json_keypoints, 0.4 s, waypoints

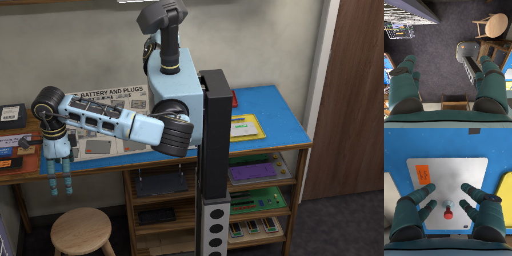R -27 -471 902, 0 0 -100, -100 -5 0, 45, tips 18 -30 131, 19 31 131, -19 31 131, -19 -31 131. L 387 409 1378, 0 0 -100, 0 -100 0, 112, tips 19 66 131, 19 -66 131, -19 -66 131, -19 66 131. Base. Camera 205 1411 2227, -13 -80 -59, -99 16 1
{"right": {"points": [-27.1, -470.4, 1022.0, 5.9, -469.0, 902.1, -59.4, -472.0, 901.9], "thumb": [18.5, -30.2, 131.4], "index": [18.6, 31.4, 131.2], "middle": [-18.6, 31.2, 131.3], "ring": [-18.6, -31.1, 131.4]}, "left": {"points": [387.1, 409.1, 1498.0, 386.9, 343.1, 1378.0, 386.9, 474.8, 1377.9], "thumb": [18.6, 66.1, 131.1], "index": [18.6, -66.1, 131.0], "middle": [-18.6, -66.1, 131.0], "ring": [-18.6, 66.1, 131.0]}, "base": [0.0, 0.0, 0.000]}

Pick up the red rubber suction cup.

{"right": {"points": [-29.8, -428.5, 1012.4, -8.6, -427.0, 892.5, -50.7, -429.2, 892.4], "thumb": [18.5, -21.0, 129.8], "index": [18.6, 19.2, 129.2], "middle": [-18.6, 19.0, 129.2], "ring": [-18.6, -18.9, 129.3]}, "left": {"points": [387.5, 409.1, 1498.4, 387.4, 343.2, 1378.4, 387.4, 474.9, 1378.3]}, "base": [0.1, 0.0, 0.001]}
